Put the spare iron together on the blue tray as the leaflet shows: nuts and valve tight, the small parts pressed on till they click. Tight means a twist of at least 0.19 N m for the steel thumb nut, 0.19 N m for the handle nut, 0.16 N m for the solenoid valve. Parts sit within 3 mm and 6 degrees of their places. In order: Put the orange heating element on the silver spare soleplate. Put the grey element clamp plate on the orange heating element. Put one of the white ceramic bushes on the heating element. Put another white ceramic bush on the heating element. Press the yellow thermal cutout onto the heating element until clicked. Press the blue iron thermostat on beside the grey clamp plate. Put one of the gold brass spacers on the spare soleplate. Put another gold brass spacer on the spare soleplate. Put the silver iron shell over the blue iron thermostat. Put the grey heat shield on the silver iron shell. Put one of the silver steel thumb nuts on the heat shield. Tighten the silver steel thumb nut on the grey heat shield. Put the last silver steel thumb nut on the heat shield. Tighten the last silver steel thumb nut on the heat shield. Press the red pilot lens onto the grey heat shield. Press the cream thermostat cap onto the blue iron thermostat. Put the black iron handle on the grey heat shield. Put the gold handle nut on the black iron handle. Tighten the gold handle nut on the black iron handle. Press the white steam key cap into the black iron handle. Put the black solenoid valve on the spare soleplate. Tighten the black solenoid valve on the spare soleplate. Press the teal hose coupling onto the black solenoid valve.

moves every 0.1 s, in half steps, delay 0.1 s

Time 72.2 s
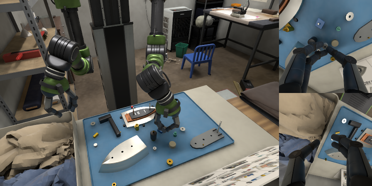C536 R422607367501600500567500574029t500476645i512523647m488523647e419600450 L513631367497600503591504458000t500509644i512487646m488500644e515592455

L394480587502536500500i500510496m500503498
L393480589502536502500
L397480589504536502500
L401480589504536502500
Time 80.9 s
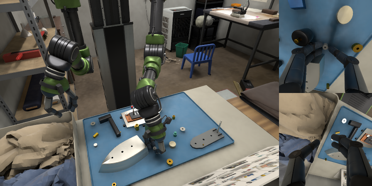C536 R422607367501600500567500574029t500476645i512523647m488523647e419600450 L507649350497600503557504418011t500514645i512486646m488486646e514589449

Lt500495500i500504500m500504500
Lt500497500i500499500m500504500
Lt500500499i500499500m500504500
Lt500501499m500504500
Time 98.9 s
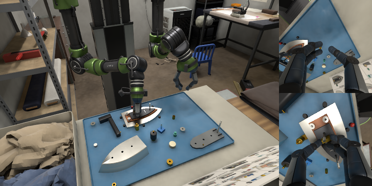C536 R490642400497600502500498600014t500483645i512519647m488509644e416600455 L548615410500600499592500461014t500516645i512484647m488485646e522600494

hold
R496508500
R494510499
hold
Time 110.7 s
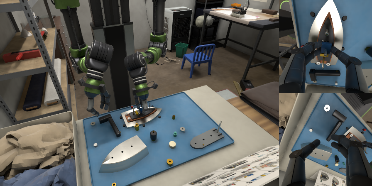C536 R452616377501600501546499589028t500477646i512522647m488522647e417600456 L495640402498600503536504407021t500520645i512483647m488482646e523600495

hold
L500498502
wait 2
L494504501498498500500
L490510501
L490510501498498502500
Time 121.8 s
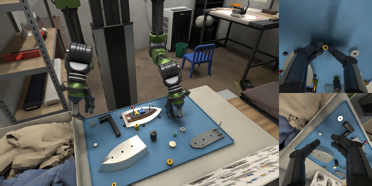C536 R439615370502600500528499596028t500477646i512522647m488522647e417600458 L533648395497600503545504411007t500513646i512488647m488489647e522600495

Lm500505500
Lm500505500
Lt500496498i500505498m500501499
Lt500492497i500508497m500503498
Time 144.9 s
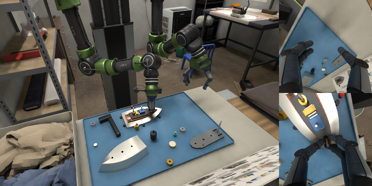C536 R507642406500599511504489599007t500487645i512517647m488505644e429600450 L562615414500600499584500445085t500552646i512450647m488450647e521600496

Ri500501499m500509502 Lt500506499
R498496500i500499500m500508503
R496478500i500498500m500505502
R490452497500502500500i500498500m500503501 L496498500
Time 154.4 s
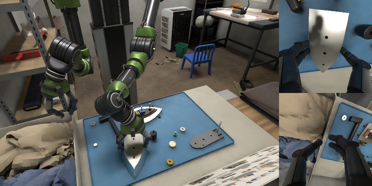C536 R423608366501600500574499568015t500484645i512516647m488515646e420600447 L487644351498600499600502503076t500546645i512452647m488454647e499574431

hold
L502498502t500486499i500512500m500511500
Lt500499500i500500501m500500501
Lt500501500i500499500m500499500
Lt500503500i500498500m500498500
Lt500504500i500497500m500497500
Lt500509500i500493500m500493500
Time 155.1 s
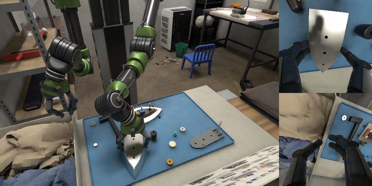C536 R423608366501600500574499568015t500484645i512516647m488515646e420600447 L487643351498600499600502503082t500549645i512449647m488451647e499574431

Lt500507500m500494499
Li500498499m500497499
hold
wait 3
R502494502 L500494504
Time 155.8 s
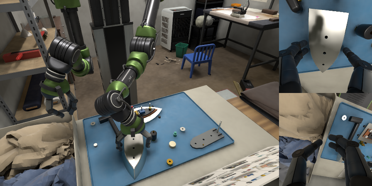C536 R423608366501600500574499568015t500484645i512516647m488515646e420600447 L487644351498600499600502503093t500556645i512445646m488446646e499574431

R502482502e500484498 L500484504e500482498
R502466502e500466498 L500466502e498464496
R502448502e500452496 L502448502e500448496
R502436504e503448492 L502434502e500446498
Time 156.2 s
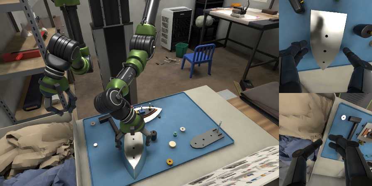C536 R423603365501600500574499568015t500484645i512516647m488515646e420596447 L487639351498600499600502503093t500556645i512445646m488446646e499569431

R502436504e503448490 L502434504e500448500
R500442502e501448494 L502442504e500448498
R500448502e500448498 L502450504e500446496
R500448502e500448498 L502450502e500444496
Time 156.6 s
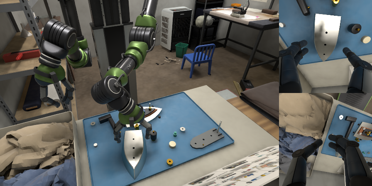C536 R423591365501600500574499568015t500484645i512516647m488515646e420586446 L487627351498600499600502503093t500556645i512445646m488446646e499561432

R502448502e500448498 L502448502e500444496
R502454504e500448502 L502452502e498444496
R502466504e499456506 L502466502e499450494
hold
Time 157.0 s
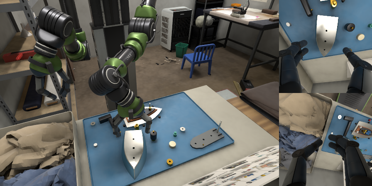C536 R423584366501600500574499568015t500484645i512516647m488515646e420577447 L487620351498600499600502503093t500556645i512445646m488446646e499551431

R502494502
hold
hold
hold
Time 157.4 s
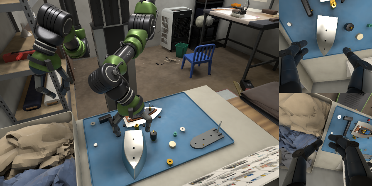C536 R423584365501600500574499568015t500484645i512516647m488515646e420576447 L487620351498600499600502503093t500556645i512445646m488446646e499550431

hold
Rt500492500i500507500m500508500 L516498520
R504500502t500484500i500516500m500517500 L535498539500502500500
R520514502500506500500t500477500i500523500m500524500 L560496564500504500500
R540530500500512500500t500474500i500527500m500527500 L577492577
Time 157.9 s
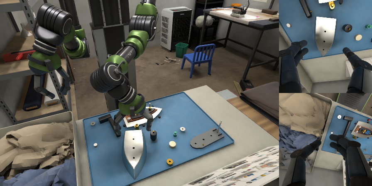C536 R423584365501600500574499568035t500473646i512525647m488525647e420576447 L490620354498600499600502503093t500556645i512445646m488446646e503557438

R567550494502520500500t500475500i500526500m500526500 L588490589500504498500
R587566488502526498500 L592488593500506498500
R598576481502530498500 L594488595
R601580475500530498500 L592490593502506498500
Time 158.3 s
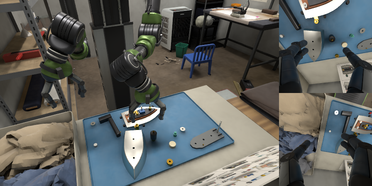C536 R435594364502600501582498558089t500446646i512553647m488553647e422576445 L505618369498600498600502499093t500556645i512445646m488446646e512568456

R599580475500530498500m500501500 L590494591502506498500
R599580477498528498500 L588498589
R598582479496528498500 L588498591500504498500
R600586481496526498500 L590496591500506498500
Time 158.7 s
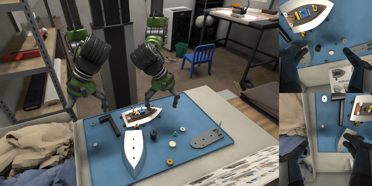C536 R452608359502600501591498542092t500445646i512554647m488555647e428575438 L521617384499600499600501496093t500556645i512445646m488446646e519574472

R602584479496528498500 L590494591
R605582478496530498500 L588494589500506498500
R603578477498534498500 L582494586
R594578479500534500500 L573494577500504498500
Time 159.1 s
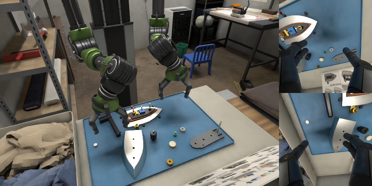C536 R471623355502600498597498526093t500445646i512554647m488555647e437571428 L537616400499600499600501493093t500556645i512445646m488446646e522576489

R578568483502534502500 L557494561500504498500
R559558489502530502500 L540496546
R539540496502520502500 L521498528
R522526498502512500500 L509498513
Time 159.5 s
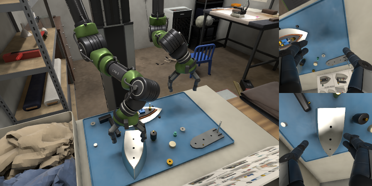C536 R484636352500600499600500506093t500445646i512554647m488555647e448564418 L547616410499600499600500491093t500556645i512445646m488446646e521576498

R510512501
hold
hold
hold
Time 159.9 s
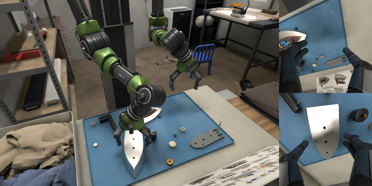C536 R486638352500600500600500503093t500445646i512554647m488555647e450563417 L548616411500600499600500491093t500556645i512445646m488446646e521576498

hold
hold
R496500500
L496500502
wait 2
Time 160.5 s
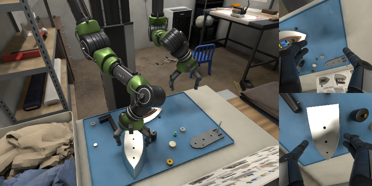C536 R486638351501600500600499503093t500445646i512554647m488555647e450563416 L547616411500600499600500491093t500556645i512445646m488446646e521576498

hold
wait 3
R500508502
R500516502
R502522502
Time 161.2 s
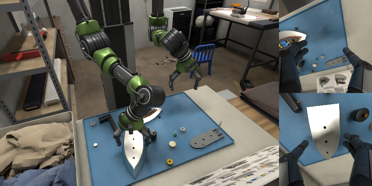C536 R486640351500600500600500503093t500445646i512554647m488555647e450563416 L547616411500600499600500491093t500556645i512445646m488446646e521576498

R500522500
R500518500498500500500
R498512502
R498506502
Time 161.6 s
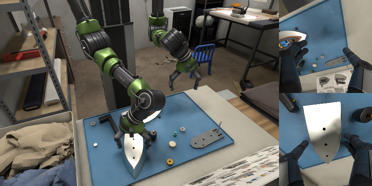C536 R486643351500600499600500503093t500445646i512554647m488555647e451562415 L547616411500600499600500491093t500556645i512445646m488446646e521576498

R498502502
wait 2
Rt500504500i500497500m500496500
Rt500511500i500489500m500488500
Rt500511500i500489500
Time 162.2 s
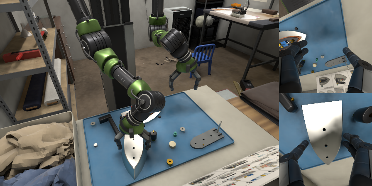C536 R486644351500600499600500503085t500449646i512551647m488551647e451562415 L547616411500600499600500491093t500556645i512445646m488446646e521576498

Rt500511500i500489500m500488500
Rt500503500i500497500m500498500
Rt500514499i500490500m500491500
Rt500524497i500482499m500483499
Rt500526496i500479498m500480498
Rt500527495i500477497m500478497
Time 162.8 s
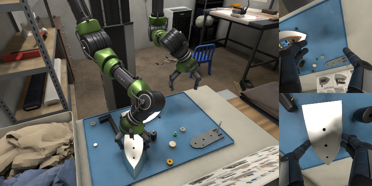C536 R486644351501600499600499503076t500454645i512548647m488546647e451562415 L547616411500600499600500491093t500556645i512445646m488446646e521576498

Ri500476497
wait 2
R498482502
R498464502500496500500
R500440502500482500500
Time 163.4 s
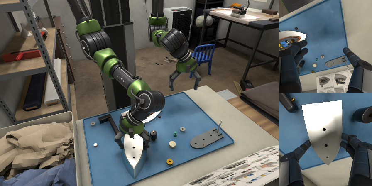C536 R486641351501600499600499503075t500454645i512548647m488546647e450563416 L547616411500600499600500491093t500556645i512445646m488446646e521576498

R499422506500462500500
R500414522500444500500
R502414540500432500500
R506432563500428500500
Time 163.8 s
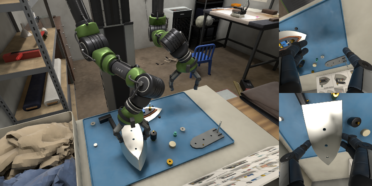C536 R486628354501600499595499532075t500454645i512548647m488546647e445568424 L547616411500600499600500491093t500556645i512445646m488446646e521576498

R513452578500426502500
R514472590500424502500
R515482596502424500500
R513490598502424500500
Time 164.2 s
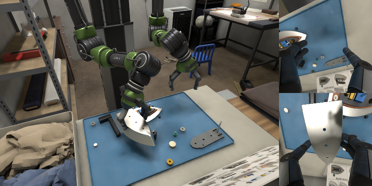C536 R489621371501600500567499575075t500454645i512548647m488546647e437573438 L547616411500600499600500491093t500556645i512445646m488446646e521576498

R513494596502424500500
R513496594500424500500
R514494592500426498500
R513494594502426498500
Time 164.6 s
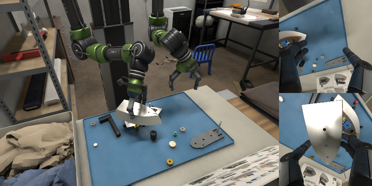C536 R491620385500600501532499595075t500455645i512548647m488546647e426576449 L547616411500600499600500491093t500556645i512445646m488446646e521576498

R509498593502426498500
R506522583502424498500
R506546569502426498500
R504560545502438498500
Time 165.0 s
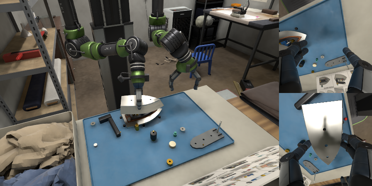C536 R493625401499600502481498598075t500455645i512548647m488546647e415576456 L547616411500600499600500491093t500556645i512445646m488446646e521576498

R502558522500454498500
R499544508500474498500
R498528504
R496512504
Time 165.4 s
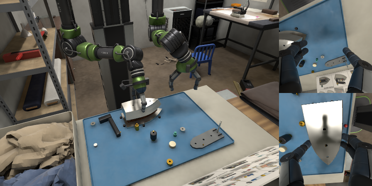C536 R493632402500600502466498594075t500455645i512548647m488546647e411576458 L547616411500600499600500491093t500556645i512445646m488446646e521576498

hold
R498500502
hold
hold
hold
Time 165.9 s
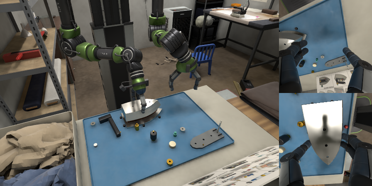C536 R493633402500600502466498594075t500455645i512548647m488546647e411576458 L547616411500600499600500491093t500556645i512445646m488446646e521576498

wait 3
R500500500
R500500498500500498500
R500500498
hold
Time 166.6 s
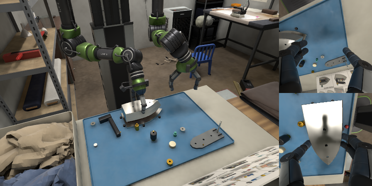C536 R493633402501600502466498594075t500455645i512548647m488546647e411576458 L547616411500600499600500491093t500556645i512445646m488446646e521576498

hold
R500498502
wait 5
R498500502
R498502502498500500500
R498506500
R498508500
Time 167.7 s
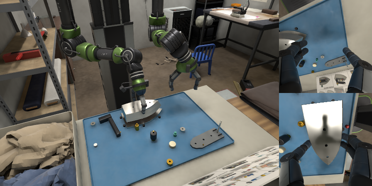C536 R493634402501600502466499594075t500455645i512548647m488546647e410576458 L547616411500600499600500491093t500556645i512445646m488446646e521576498

hold
hold
hold
hold
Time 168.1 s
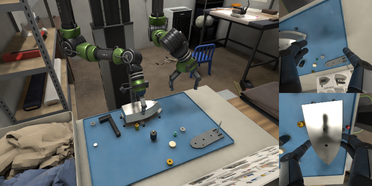C536 R493635402501600501466499594075t500455645i512548647m488546647e411576458 L547616411500600499600500491093t500556645i512445646m488446646e521576498

R500500502
hold
hold
R500500504
hold
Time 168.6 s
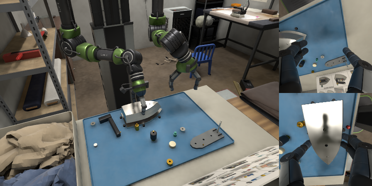C536 R493635402501600501466499594075t500455645i512548647m488546647e411576458 L547616411500600499600500491093t500556645i512445646m488446646e521576498

R500500502
hold
R500498502
hold
R498500502
R498500502
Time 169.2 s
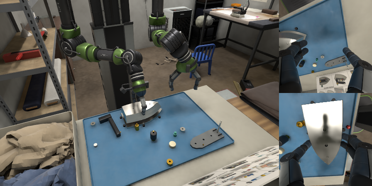C536 R493635402501600501466499594075t500455645i512548647m488546647e410576458 L547616411500600499600500491093t500556645i512445646m488446646e521576498

hold
R500500502
hold
hold
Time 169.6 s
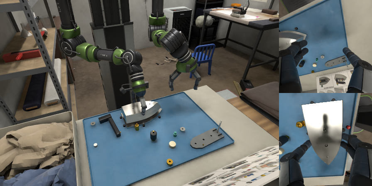C536 R493636402501600501466499594075t500455645i512548647m488546647e410576458 L547616411500600499600500491093t500556645i512445646m488446646e521576498

hold
R500504502
R500508502
R500508502
hold
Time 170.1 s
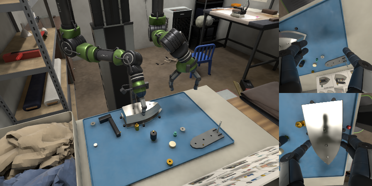C536 R493637402501600501466499594075t500455645i512548647m488546647e411576458 L547616411500600499600500491093t500556645i512445646m488446646e521576498

hold
R498500504
R498500502
R498500500
R498502500
R500502502
